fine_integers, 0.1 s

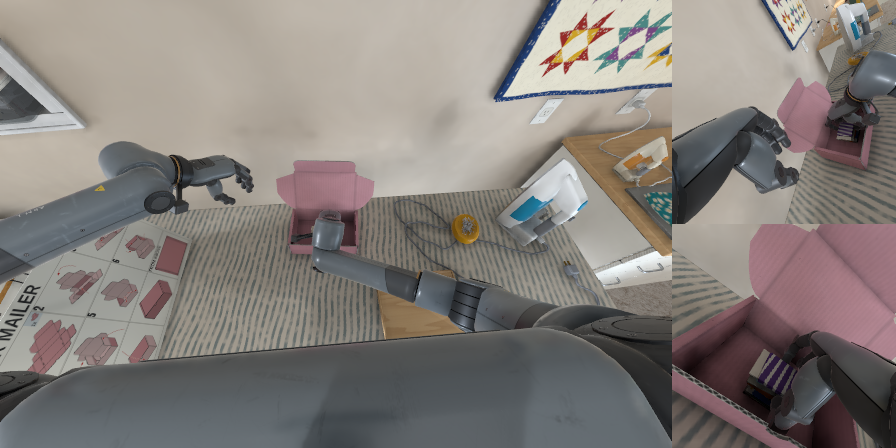R 516 -6 937, 0 -1 -100, 99 -11 0, 32, tips 17 14 112, 27 79 114, 6 45 65, -13 42 58. L 514 206 1178, 10 -11 -99, -69 71 -14, 32, tips 17 -22 124, 26 -71 124, 6 -71 125, -15 -71 121. Base. Head -5 59. Camera 118 -5 1661, 51 -4 -86, -8 -100 0
51648,-608,93723,23333,20926,-94,3174,1705,1361,11196,2677,7887,11407,560,4483,6504,-1343,4182,5811,51362,20566,117779,-11555,28584,-2088,3176,1687,-2239,12380,2569,-7075,12449,560,-7057,12479,-1476,-7127,12070,0,0,0,-786,10324

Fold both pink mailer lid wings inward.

51665,-545,94111,23327,20928,-79,3720,1705,943,11563,2679,8314,11728,560,4422,7071,-1342,4070,6378,51342,20568,117794,-11554,28581,-2090,3158,1699,-2249,12382,2605,-7143,12449,560,-7052,12483,-1489,-7064,12064,1,-6,2,-771,10306
